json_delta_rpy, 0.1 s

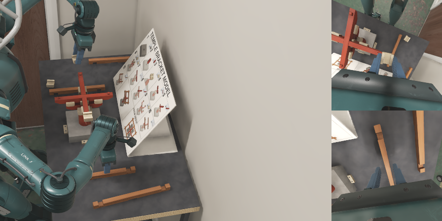R 397 -235 904, 0 0 -100, 2 -100 0, 34. L 348 137 1077, -20 -3 -98, -13 99 0, 30. Base. Camera 233 -1152 2200, 24 64 -73, 96 -24 11

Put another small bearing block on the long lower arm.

{"left": {"position": {"x": -1.2, "y": -4.5, "z": -4.2}, "rotation": {"roll": -0.1, "pitch": -0.2, "yaw": -1.4}, "grip": 0.22}}
